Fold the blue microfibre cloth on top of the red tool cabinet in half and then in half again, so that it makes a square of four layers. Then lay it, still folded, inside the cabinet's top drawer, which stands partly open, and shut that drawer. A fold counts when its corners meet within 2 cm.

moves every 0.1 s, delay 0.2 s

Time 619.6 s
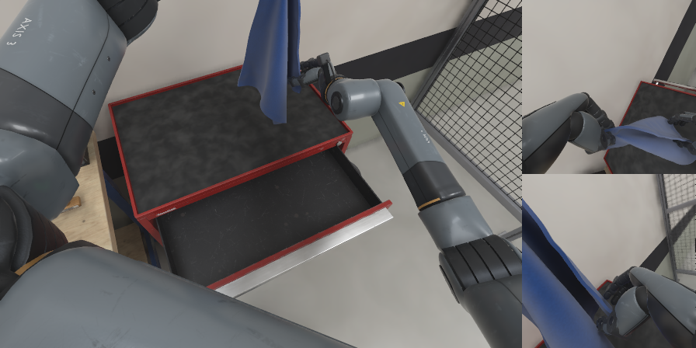C558 R521617394427550547556504583032t517523624i526571625m506571624r485571621e577601269 L509556396471595486515490402000t513460623i524449625m506448625r487453621e456540330

hold
hold
hold
hold
hold
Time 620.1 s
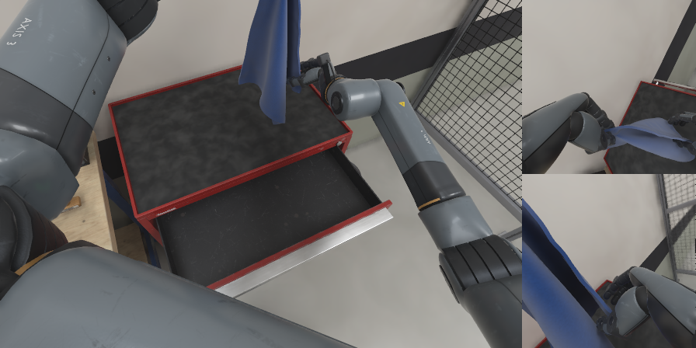C558 R521617394427550547556504583032t517523624i526571625m506571624r485571621e576601269 L509556396471595486515490402000t513460623i524449625m506448625r487453621e456540330

hold
hold
hold
hold
hold
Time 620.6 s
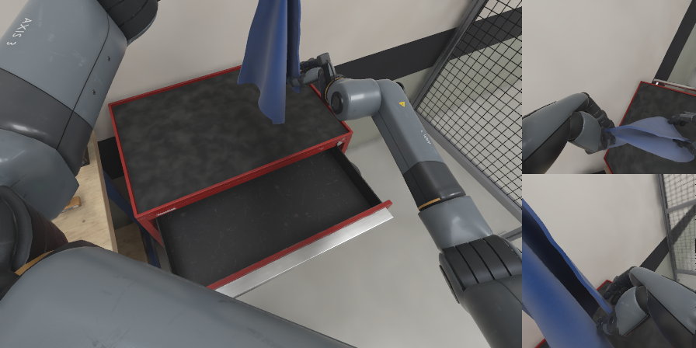C558 R522617394427550547556504583032t517523624i526571625m506571624r485571621e576601269 L509556396471595486515490402000t513460623i524449625m506448625r487453621e456540330

hold
hold
hold
hold
hold
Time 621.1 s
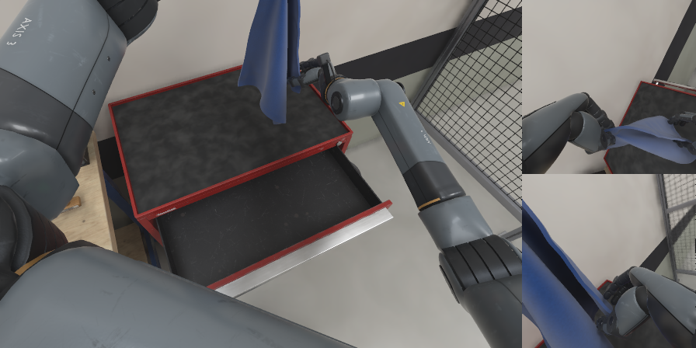C558 R522617394427550547556504583032t517523624i526571625m506571624r485571621e577601269 L509556396471595486515490402000t513460623i524449625m506448625r487453621e456540330

hold
hold
hold
hold
hold
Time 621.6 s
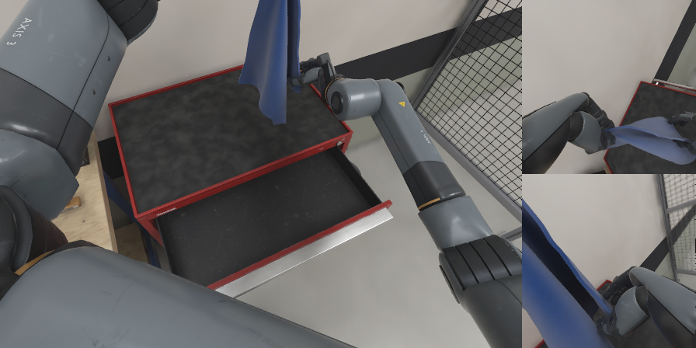C558 R522617394427550547556504583032t517523624i526571625m506571624r485571621e577601269 L509556396471595486515490402000t513460623i524449625m506448625r487453621e456540330

hold
hold
hold
hold
hold
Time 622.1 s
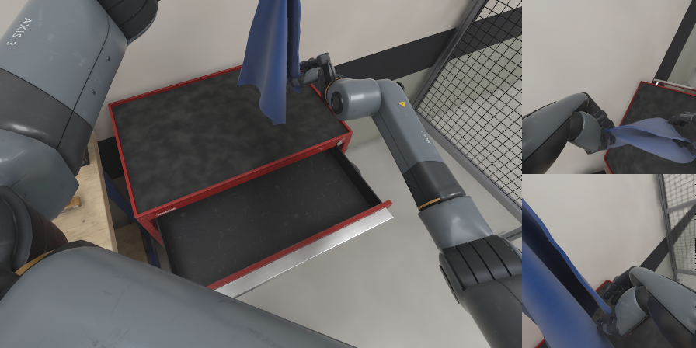C558 R522617394427550547556504583032t517523624i526571625m506571624r485571621e577601269 L509556396471595486515490402000t513460623i524449625m506448625r487453621e456540330

hold
hold
hold
hold
hold
hold
